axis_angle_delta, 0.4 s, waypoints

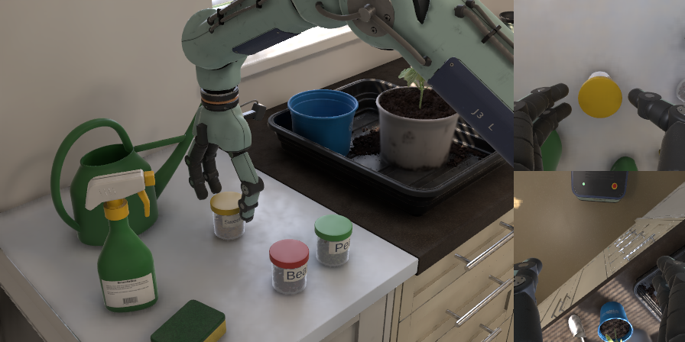R 531 29 309, 0 0 -100, 0 100 0, 152, tips 0 -92 177, 15 90 178, -15 90 178. L 461 747 71, 0 0 -100, -71 -71 0, 81, tips 0 52 177, 15 -52 178, -15 -52 178. Camera -449 607 654, 86 8 -50, 8 -100 -3

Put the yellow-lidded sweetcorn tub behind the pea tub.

right position: 0.0 0.0 0.0; rotation: 0.92 -0.19 0.34 0.1
left position: 0.0 0.0 -3.2; rotation: 0.61 -0.78 0.09 0.1; gripper: 5.2; thumb: 0.0 -1.3 0.0; index: 0.0 1.9 0.0; middle: 0.0 1.9 0.0
